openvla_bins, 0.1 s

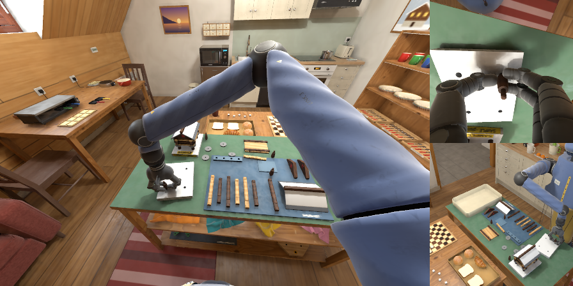R -240 221 710, -4 71 70, -100 1 -6, 7, tips 0 -18 159, 15 11 160, -15 13 159. Base. Camera 1479, -2 -76 -65

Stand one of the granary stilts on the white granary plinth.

128 129 129 128 128 128 0 128 128 128 128 128 128 128 128 128 128 128 128
